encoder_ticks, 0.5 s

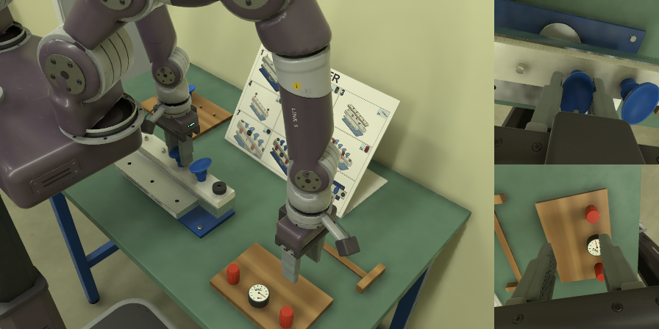R joints 64 36 34 99 0 10 -154, 210 -495 173, 0 0 -100, -100 0 0, 50. L joints -54 35 47 84 0 14 55, 267 -98 150, 0 0 -100, 1 -100 0, 32. Torso joints 936. Base. Camera -219 -786 838, 54 53 -65, 70 -71 0
2775,2461,2440,3172,2052,2166,291,50,1433,2445,2581,3009,2048,2206,2670,32,936,0,0,2048

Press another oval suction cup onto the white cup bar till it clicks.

2774,2462,2440,3170,2052,2167,291,50,1433,2460,2582,2998,2048,2200,2670,26,936,0,0,2048
